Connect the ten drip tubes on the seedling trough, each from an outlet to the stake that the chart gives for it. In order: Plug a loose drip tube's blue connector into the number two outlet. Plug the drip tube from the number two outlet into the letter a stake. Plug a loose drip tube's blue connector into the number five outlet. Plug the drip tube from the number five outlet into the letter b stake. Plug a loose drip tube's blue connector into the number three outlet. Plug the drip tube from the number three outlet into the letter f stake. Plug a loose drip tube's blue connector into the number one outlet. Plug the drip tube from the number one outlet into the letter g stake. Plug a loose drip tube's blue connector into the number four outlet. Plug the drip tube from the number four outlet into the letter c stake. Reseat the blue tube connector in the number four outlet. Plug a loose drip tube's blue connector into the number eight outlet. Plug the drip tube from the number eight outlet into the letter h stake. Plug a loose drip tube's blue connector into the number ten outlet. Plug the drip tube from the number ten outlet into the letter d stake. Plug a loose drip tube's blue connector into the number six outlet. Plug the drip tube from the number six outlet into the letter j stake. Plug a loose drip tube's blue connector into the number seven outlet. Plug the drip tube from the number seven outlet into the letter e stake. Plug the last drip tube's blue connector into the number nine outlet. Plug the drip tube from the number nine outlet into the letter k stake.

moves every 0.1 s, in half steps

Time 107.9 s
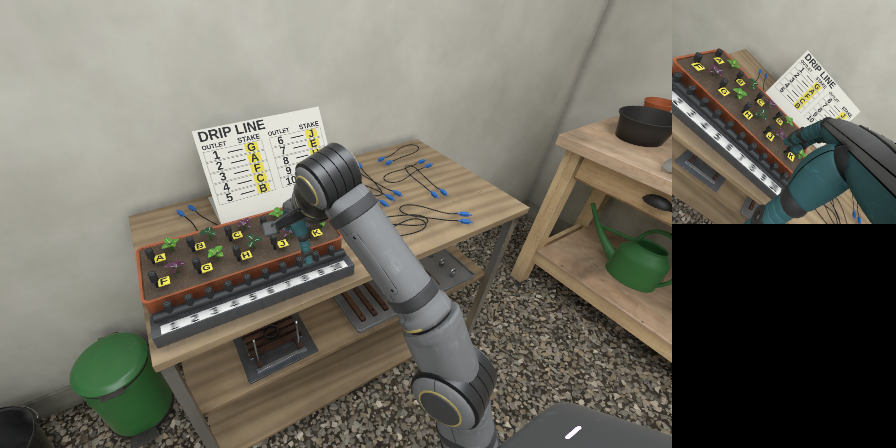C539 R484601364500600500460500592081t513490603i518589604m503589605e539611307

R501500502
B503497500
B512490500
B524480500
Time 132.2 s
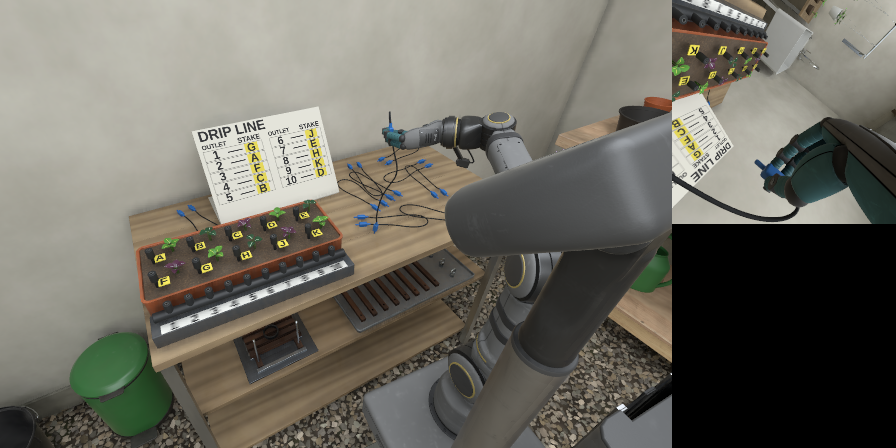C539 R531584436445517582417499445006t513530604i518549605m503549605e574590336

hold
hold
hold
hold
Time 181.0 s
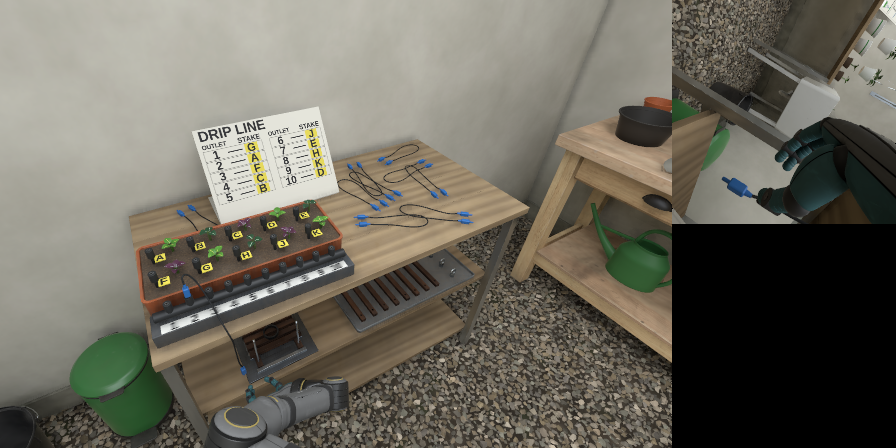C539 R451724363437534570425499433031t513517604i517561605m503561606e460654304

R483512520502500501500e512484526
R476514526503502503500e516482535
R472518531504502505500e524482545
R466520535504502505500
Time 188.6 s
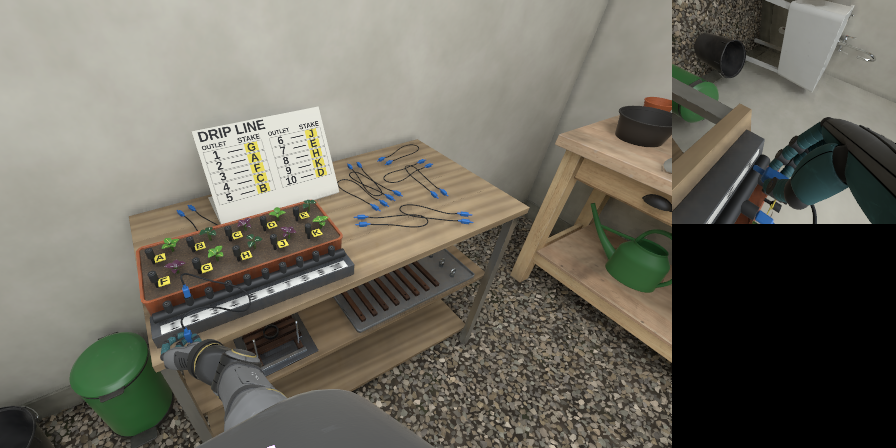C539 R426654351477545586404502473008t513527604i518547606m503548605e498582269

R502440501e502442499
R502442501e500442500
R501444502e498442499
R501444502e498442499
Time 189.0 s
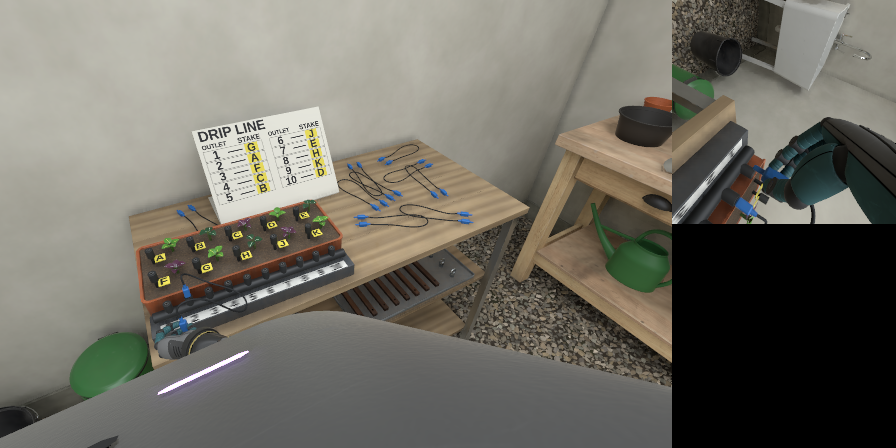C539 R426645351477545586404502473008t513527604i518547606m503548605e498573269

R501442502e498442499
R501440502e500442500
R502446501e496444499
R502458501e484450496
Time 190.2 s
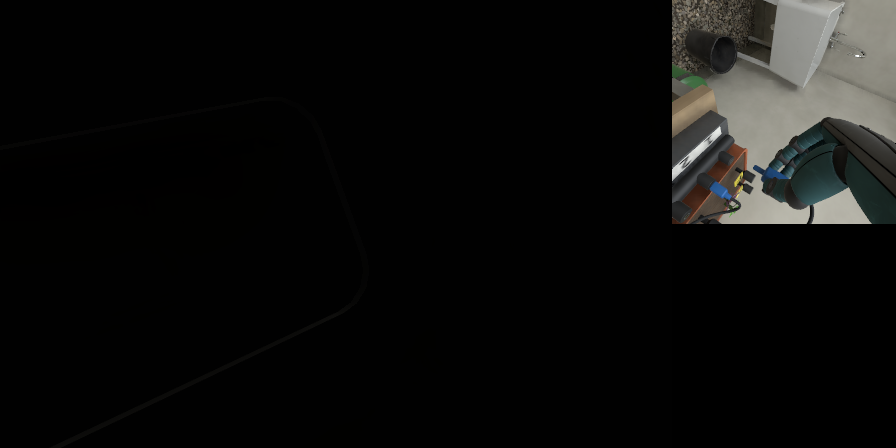C539 R426634351477545586404502473008t513527604i518547606m503548605e496560268

hold
hold
Rm501494497
hold
hold
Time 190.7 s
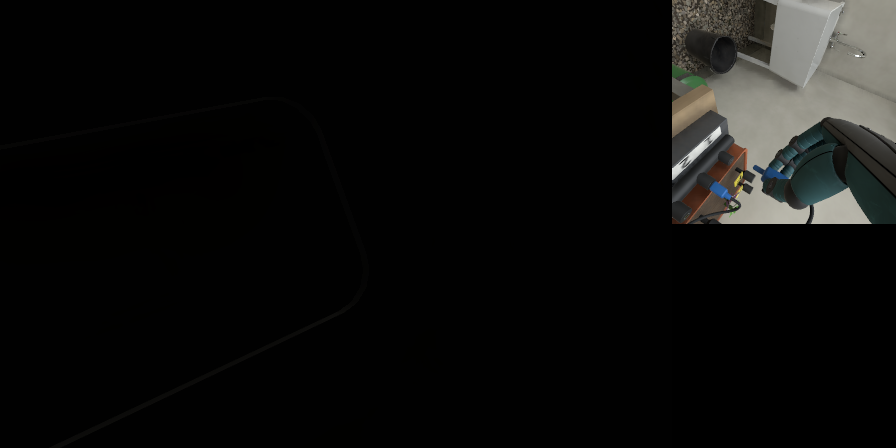C539 R426634351477545586404502473008t513527604i518547606m503548605e496560269

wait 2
Re491506490
Re478516473
Re462528455
Re452540443
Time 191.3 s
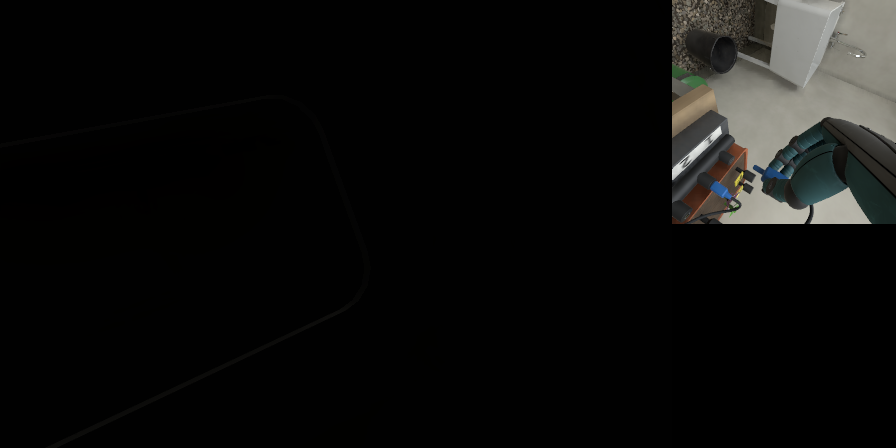C539 R426634351477545586404502473008t513527604i518547606m503548605e493562266

Re446550437
Re444558435
Re444568435
Re442576438
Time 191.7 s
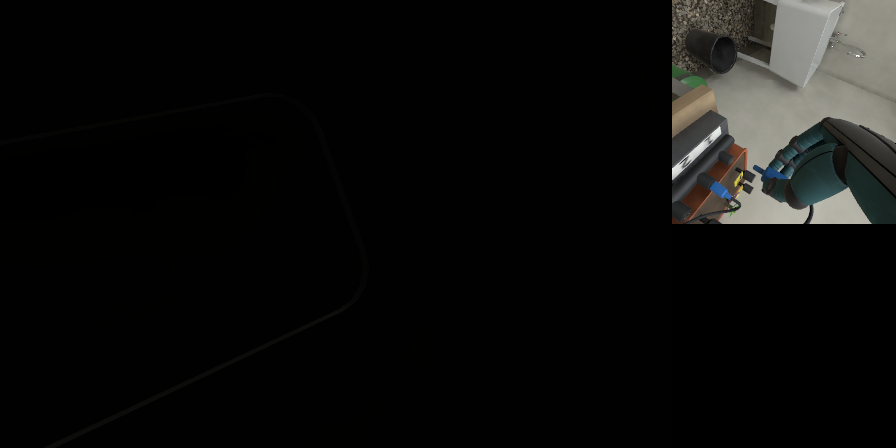C539 R426634351477545586404502473008t513527604i518547606m503548605e485569256

R499492504e454566449
R493478506
R487456512
R482434516e521478508
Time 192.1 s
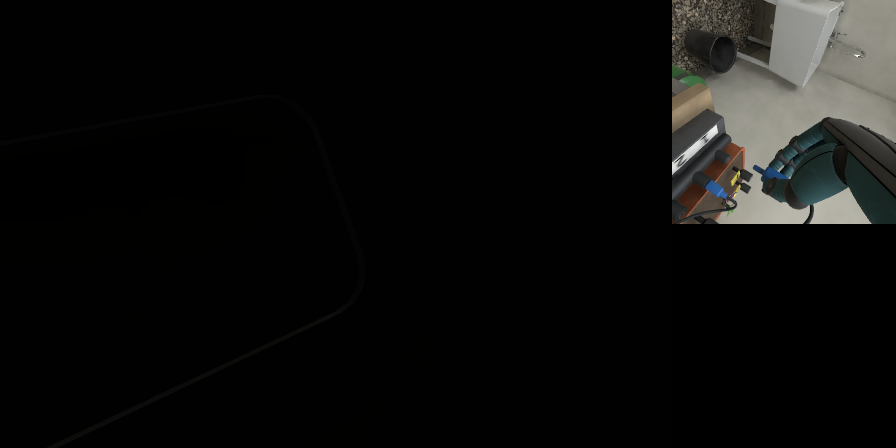C539 R425632352477545586404502473008t513527604i518547606m503548605e480577250

R476412519
R474394524e543454527
R472382527
R470376527e544452537
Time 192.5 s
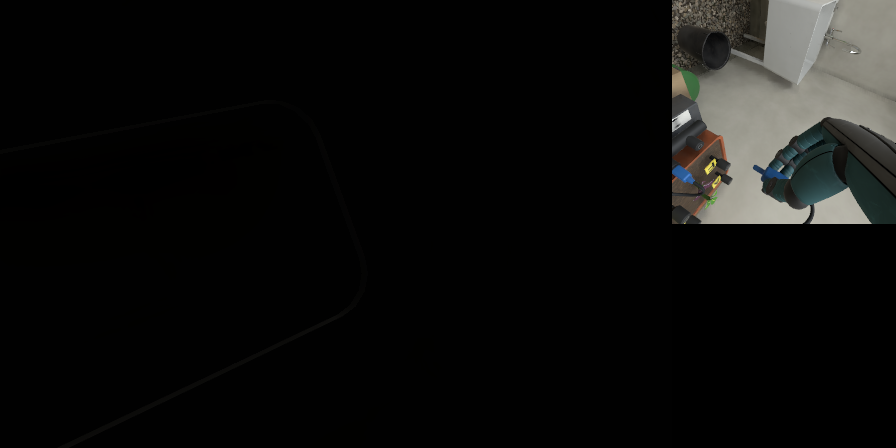C539 R422620354477546586404502473008t513527604i518547606m503548605e486570254

R469376528e536460537
R467378530e517474537
R461390545m500495498e485494542
R450408563
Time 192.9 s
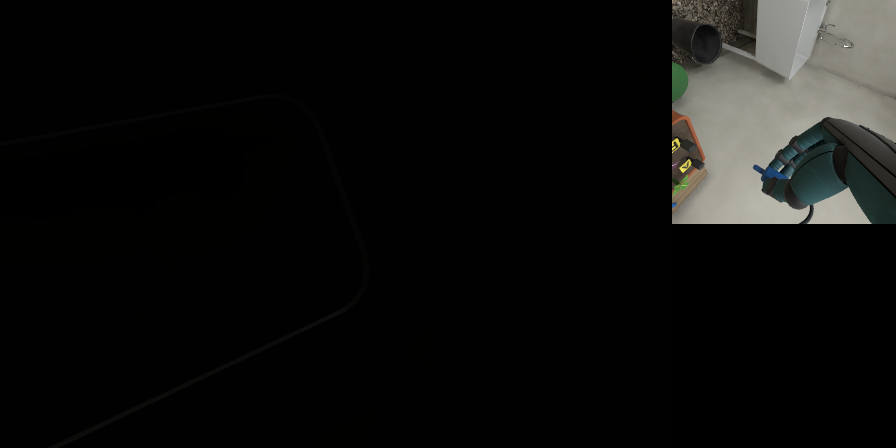C539 R416600359477546586404502473007t513527604i518547606m503548605e490565259

R436434581
R426460595
R422480604
R421494607
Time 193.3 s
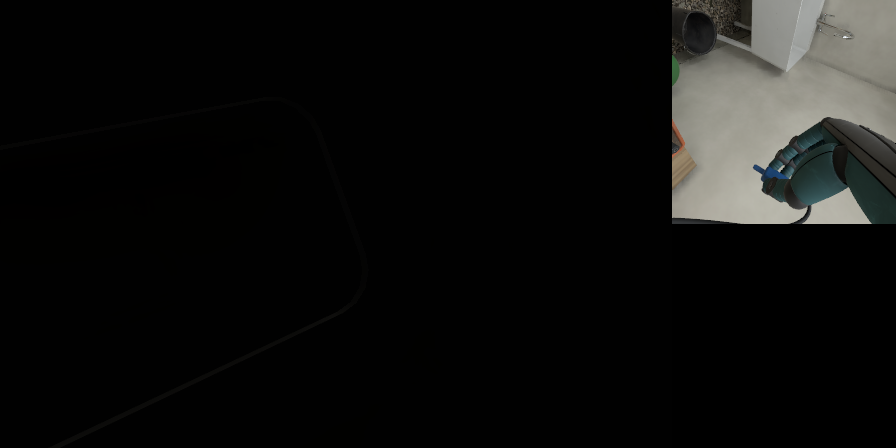C539 R406591371477545586404503473007t513527604i518547606m503548605e479570271

R425510607
R430528608
R440550603
R451574598
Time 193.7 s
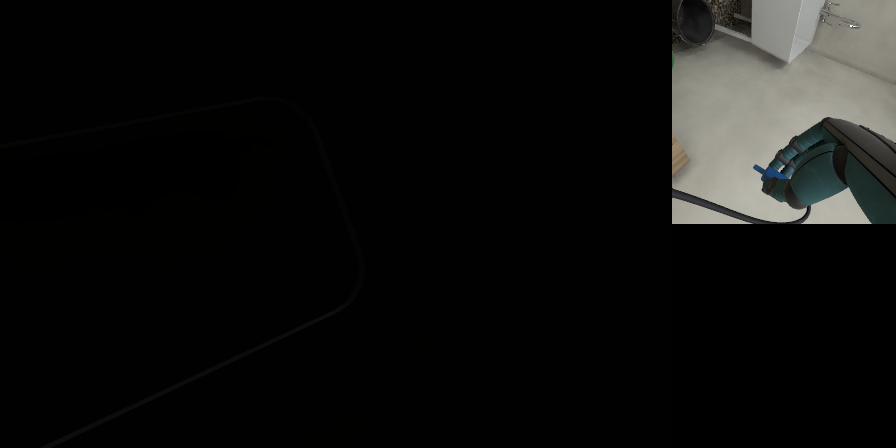C539 R395593387478545586404503473007t513527604i518547606m503548605e469580288

R461588588499498502500
R469594578
R475586564
R481572549
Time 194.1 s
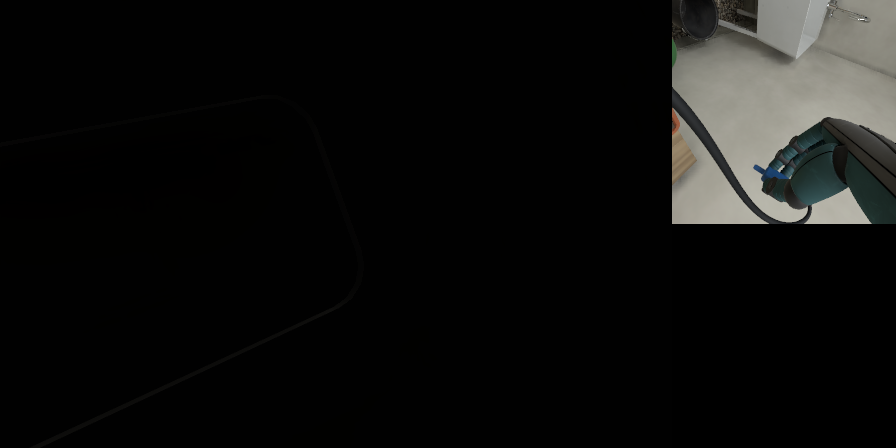C539 R389606399477546586404502473007t513527604i518547606m503548605e467591302

R489550534
R494528521
R499512511
hold
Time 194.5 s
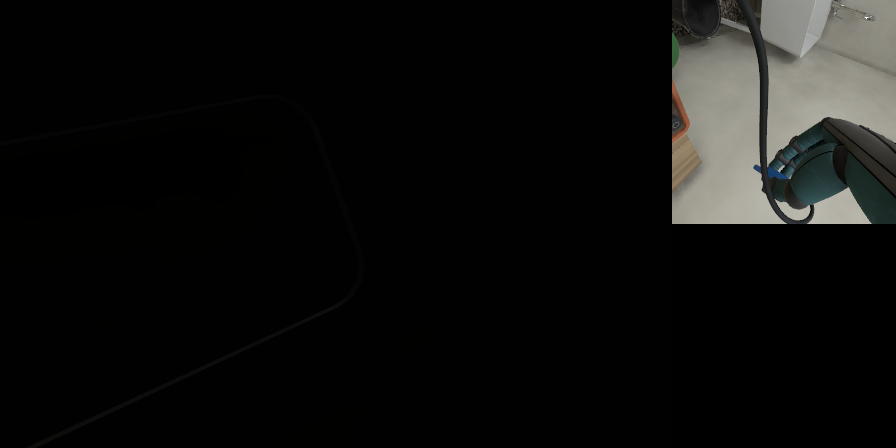C539 R387613403477546586404502473007t513527604i518547606m503548605e467596307

hold
hold
R502506501500498500500
R502514501502494499500
R504526501502490501500
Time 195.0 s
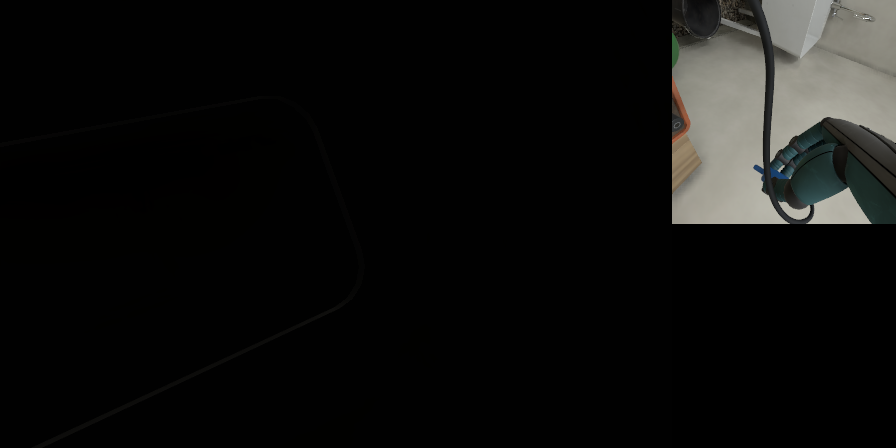C539 R387613404476546586404502472007t513527604i518547606m503548605e467596308

R504536501502488501500
R504546501502486501500
R504552501502482501500
R506556500505482503500
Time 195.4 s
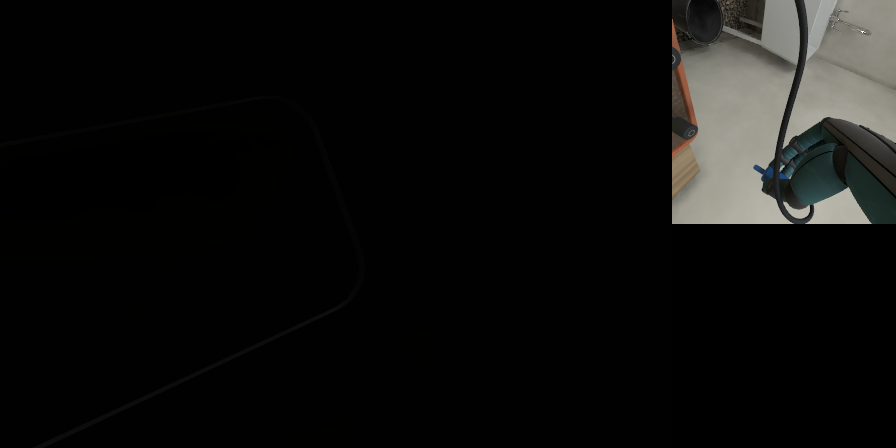C539 R387619404471544585406502466007t513527604i518547606m503548605e466597308

R506558500505480503500
R506558500505480503500e504512515
R504558501505480503500
R505558503502480501500
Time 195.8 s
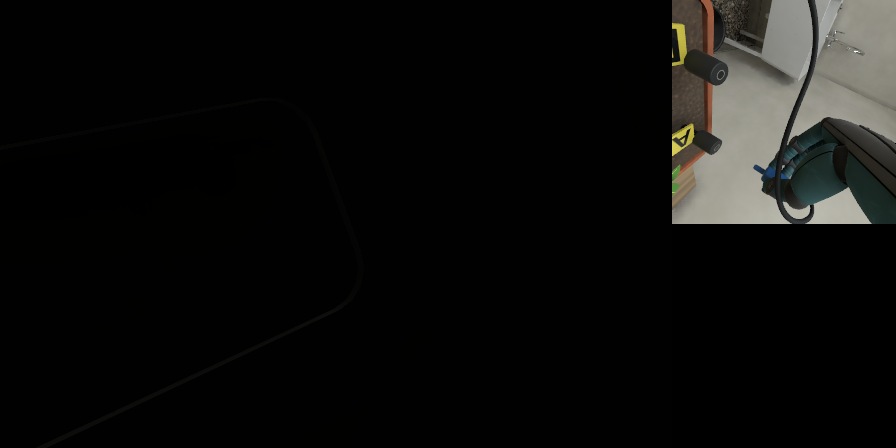C539 R387628403461542582410502456007t514527604i518547606m503548605e467599310

R505554503502482501500
R505546503502486501500
R505536503502488501500
R502522501
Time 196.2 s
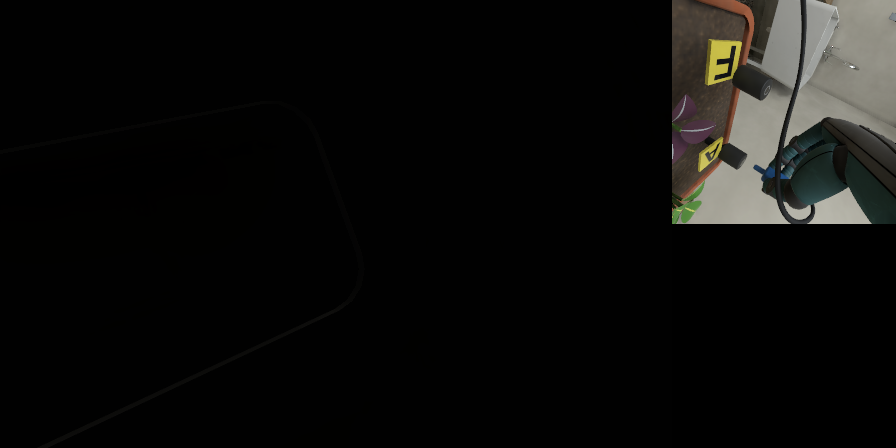C539 R387636404454540579414502449007t514527604i518547606m503548605e467602312

hold
hold
hold
hold
R505498503
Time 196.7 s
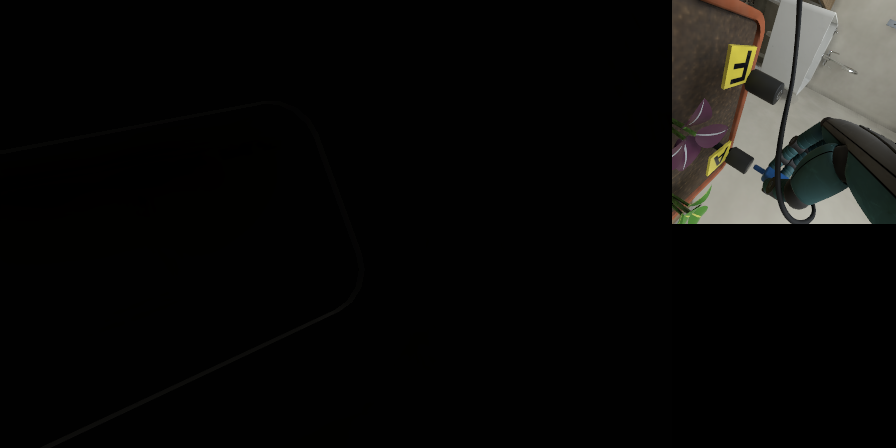C539 R387638404452540578415502447007t514527604i518547606m503548605e468604313

R506500505
R508500506
hold
R506500505
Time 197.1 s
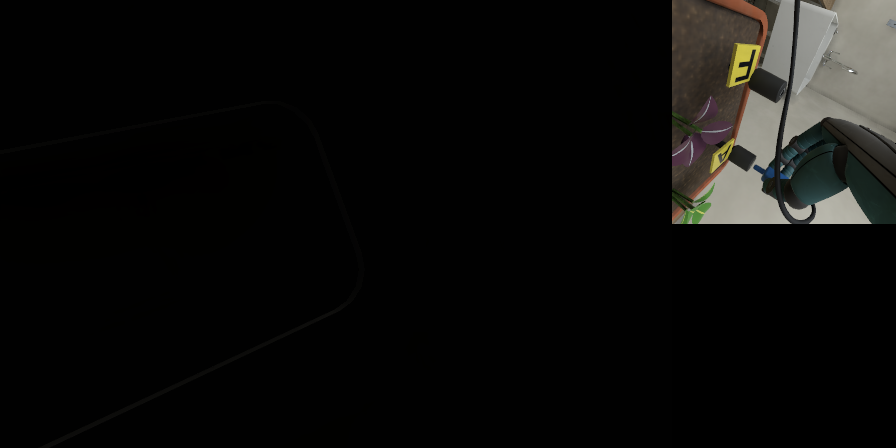C539 R388638404452540578415502447007t514527604i518547606m503548605e468604314

R505500503
hold
hold
hold
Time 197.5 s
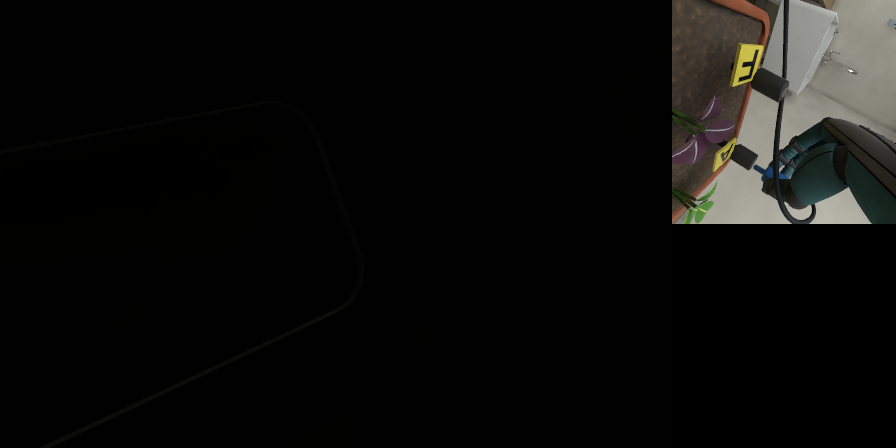C539 R388638404452540578415502447007t514527604i518547606m503548605e468604314

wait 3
R500500500
R499502498
hold
hold
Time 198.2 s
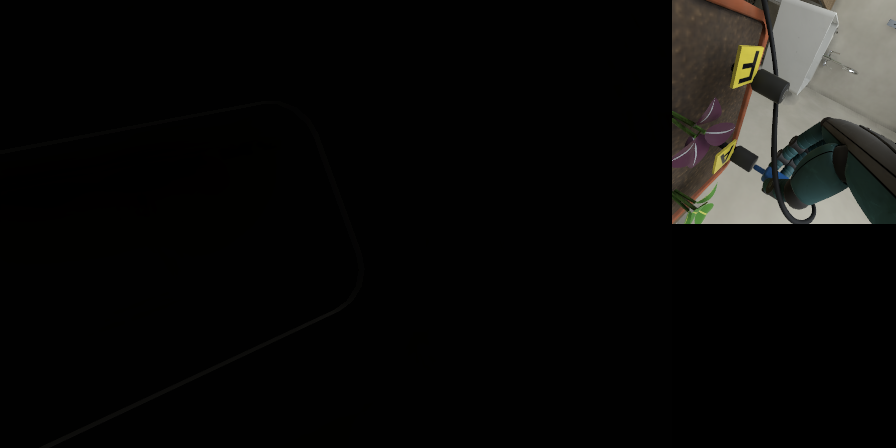C539 R388638404452540578415502447007t514527604i518547606m503548605e468604314

R500500500
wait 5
R502500499
hold
R502502499
R502502499
R502504499
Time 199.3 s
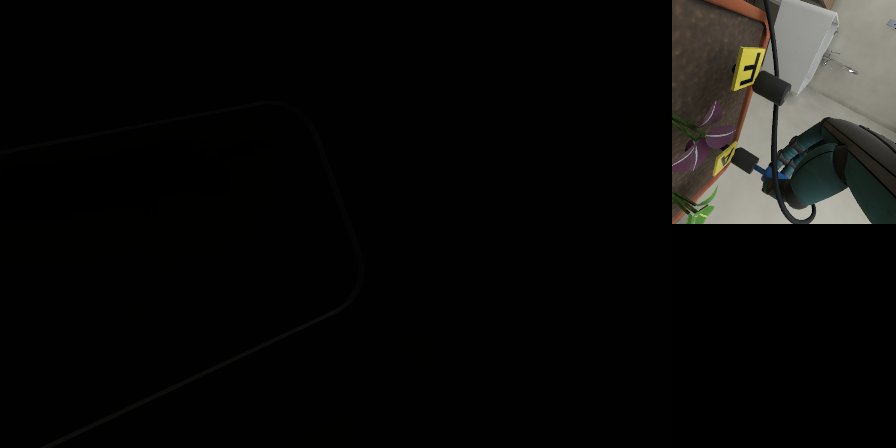C539 R388639404452540578415502447007t514527604i518547606m503548605e468604314

hold
R502504501
hold
R502502501
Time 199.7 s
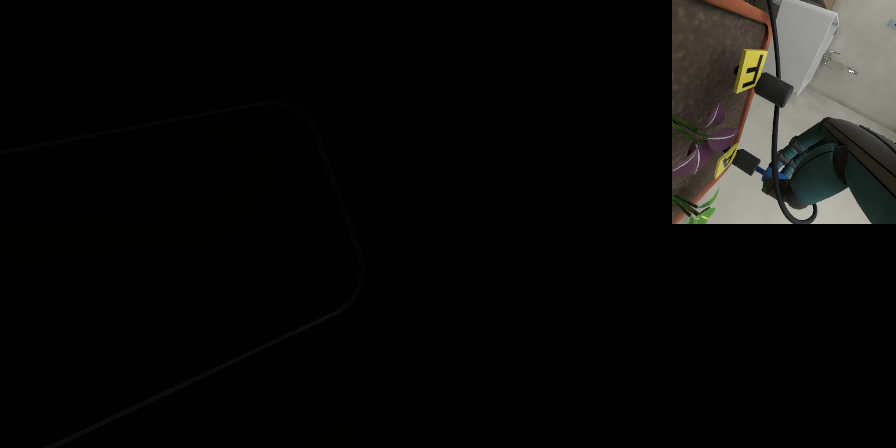C539 R388639404452540578415502447007t513527604i518547606m503548605e467604314

hold
hold
R502502501t502522491i498484493m501493497
R504504501t502523490i498483492
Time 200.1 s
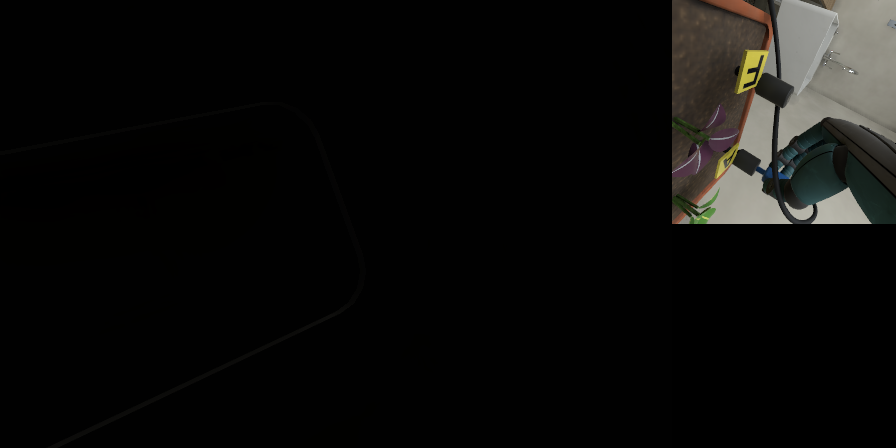C539 R388640404452540578415502447007t513527604i517547605m503547605e467604314

R504506501t502524490m501492496
R502508501
R503510503
R505510503
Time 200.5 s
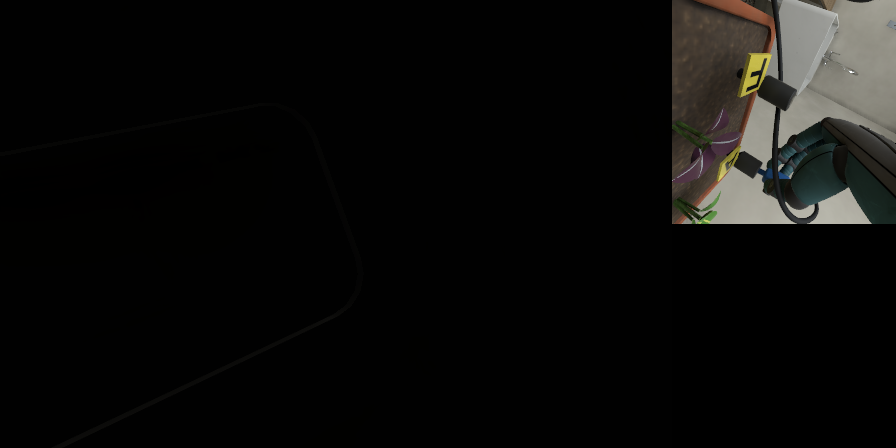C539 R388640404452539578415502447007t512527604i521546605m504548605e467605314

R505510503
R505512503
R503514503
R504514505
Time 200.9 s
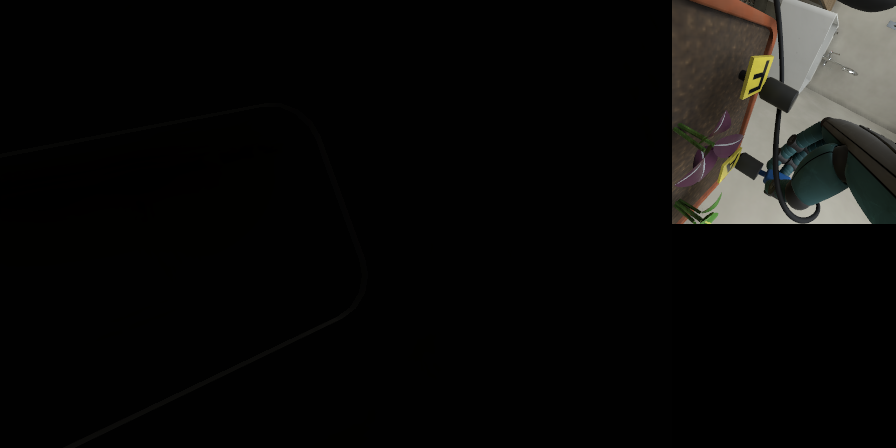C539 R388641404452539578415502447007t511528604i521546605m504548605e467605313

R504516505
R504518505
R504518505
R504518505
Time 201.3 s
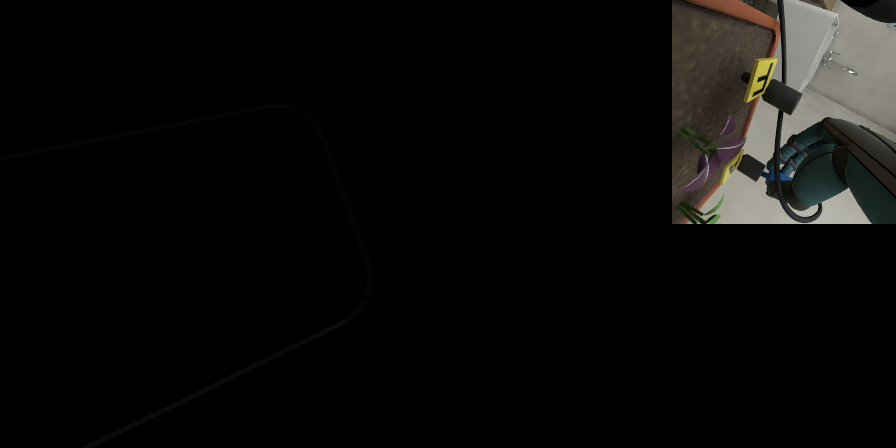C539 R388642404452539578415502447006t508528604i521546605m504548605e467605314

R502516506
R502514506
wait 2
R502508506
R502504506
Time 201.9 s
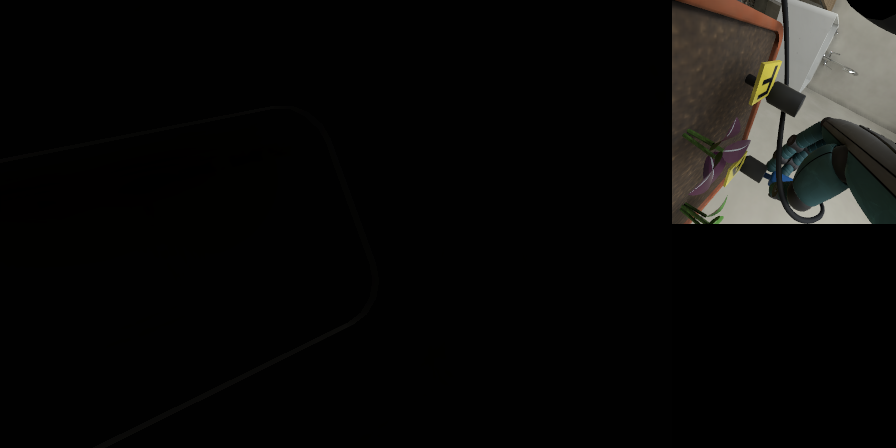C539 R388642403452539578415502447006t506528603i521545605m504548605e467606314

R502502506
R504498505
hold
hold
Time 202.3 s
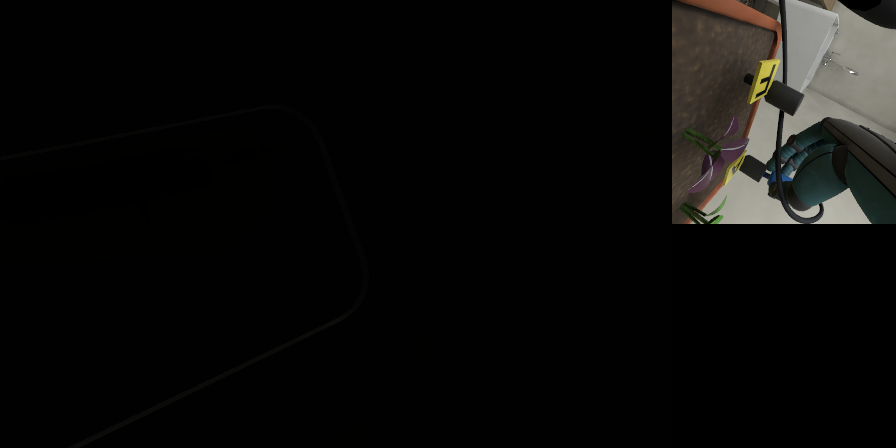C539 R388642404452540578415502447006t507528604i521545605m504549605e467605314

hold
Ri495484493
Rt507517494i496489495m500494497
R501500504t506505499i497500499m499501499
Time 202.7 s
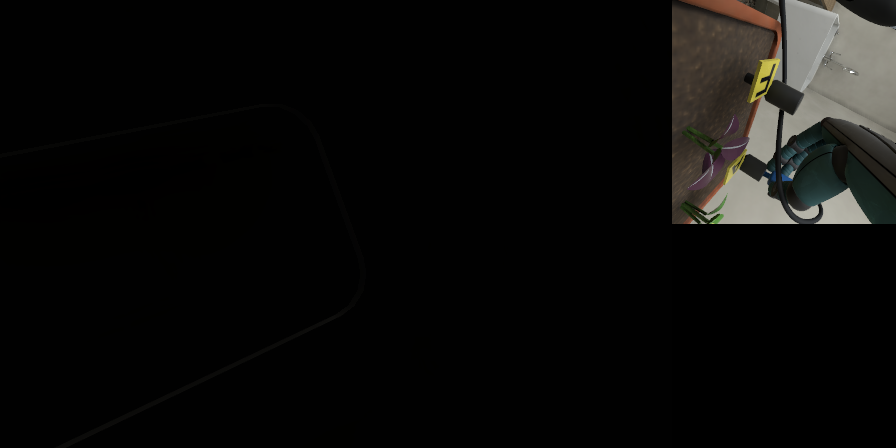C539 R388642404452540578415502447007t507528604i520546606m504549605e467605314

Rt506497501i498507500m499506500
R501500502t505495501i498509500m499506500
Rt504495501i499508500m500505501
Ri499504500m500502500
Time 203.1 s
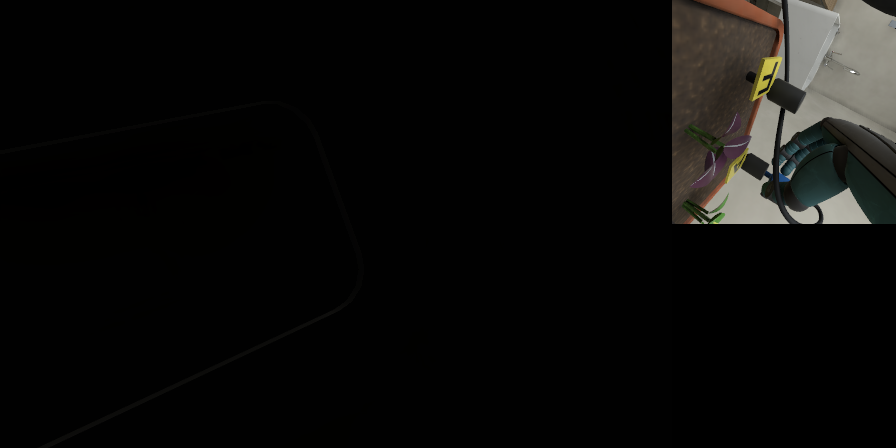C539 R388642404452540578415502447018t513524605i518554605m503555605e467605314

Rt501499500
Ri500499500
Rt499501500
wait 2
R502498501501500502500
R502496501503500503500
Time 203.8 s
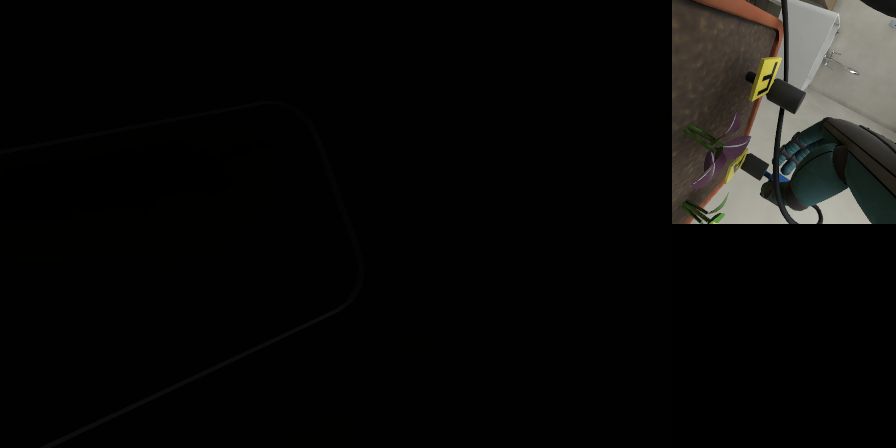C539 R388642404452539578415502447018t513524605i518555605m503555605e467605314

R502496501506500505500
R503494503508500506500
R503494503509502508500
R504492505509502510500
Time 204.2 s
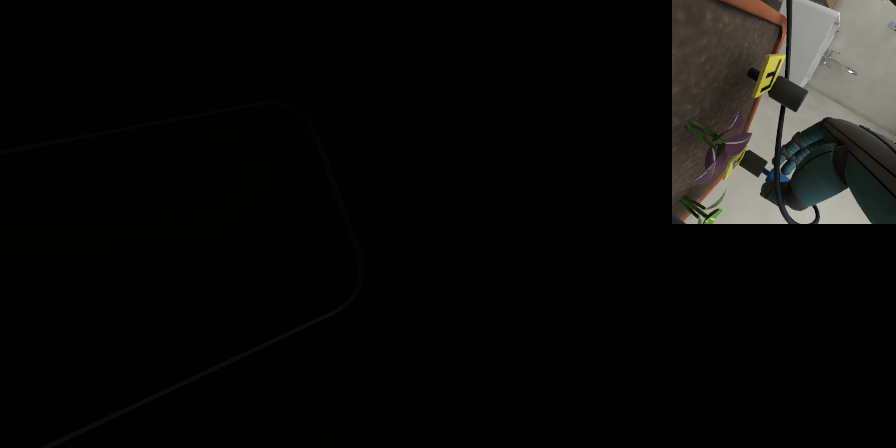C539 R388641404451535580415501447018t513524605i518555605m503555605e467605313

R501492504509502510500
R503492503509500510500
R501494504509500508500
hold
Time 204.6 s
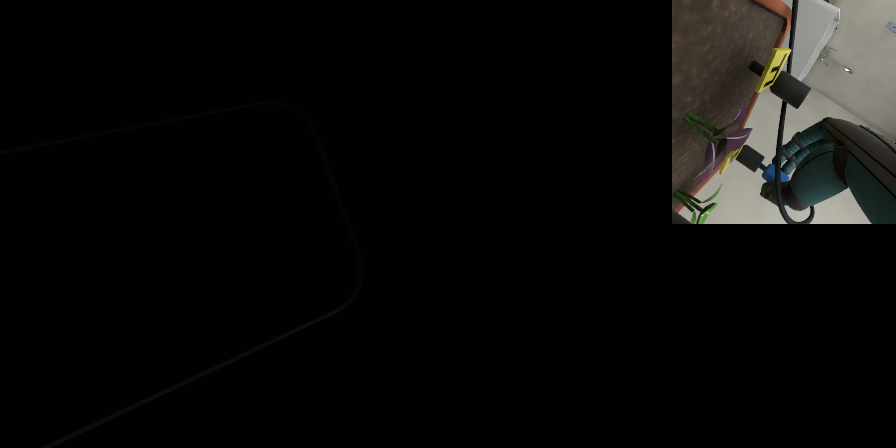C539 R388640405450529582415500448018t513524605i518555605m503555605e467605312

hold
R502498501
hold
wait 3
Rt500506500i500495500m500495500
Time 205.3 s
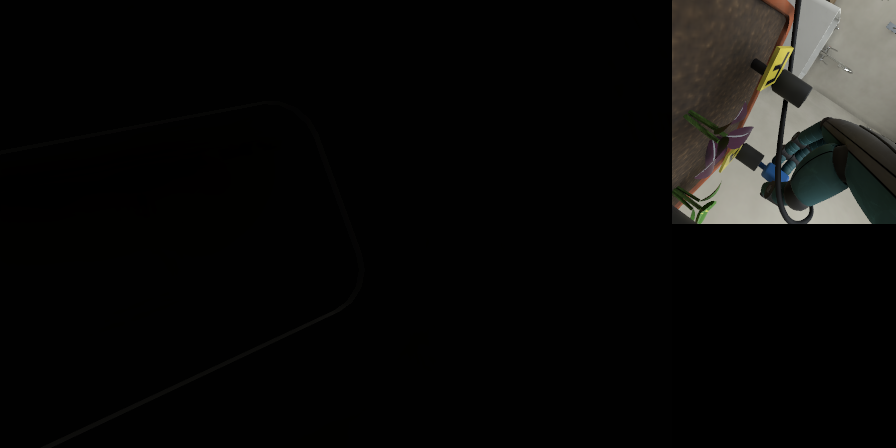C539 R388640405450528582415500448018t513524605i518555605m503555605e466605312

hold
Rt500506500i500494500m500495500
Rt500501500i500494500m500495500
Rt500506498i500496498m500498499
